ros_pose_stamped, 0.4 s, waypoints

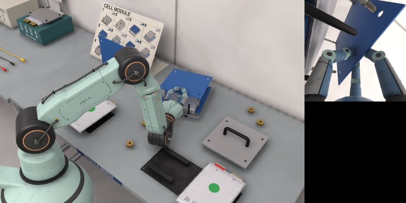R 399 -442 109, 95 -24 19, -19 5 98, 0, tips 0 -9 145, 5 4 146, -4 4 146. Base. Camera -670 -507 991, 74 13 -66, 16 -99 -2
pose: {position: {x: 0.3992, y: -0.4423, z: 0.1093}, orientation: {x: 0.501, y: 0.390, z: 0.472, w: 0.612}}
gripper: {position: 0.0000}
thumb: {thumb_x: 0.0000, thumb_y: -0.0089, thumb_z: 0.1454}
index: {index_x: 0.0053, index_y: 0.0045, index_z: 0.1455}
middle: {middle_x: -0.0045, middle_y: 0.0044, middle_z: 0.1457}
base: {forward: 0.0000, left: 0.0000, turn_left: 0.000}

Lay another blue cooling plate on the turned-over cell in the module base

pose: {position: {x: 0.3972, y: -0.4420, z: 0.1047}, orientation: {x: 0.551, y: 0.428, z: 0.439, w: 0.566}}
gripper: {position: 0.0257}
thumb: {thumb_x: 0.0000, thumb_y: 0.0132, thumb_z: 0.1316}
index: {index_x: -0.0216, index_y: -0.0125, index_z: 0.1222}
middle: {middle_x: 0.0215, middle_y: -0.0122, middle_z: 0.1219}
base: {forward: 0.0001, left: 0.0000, turn_left: 0.000}
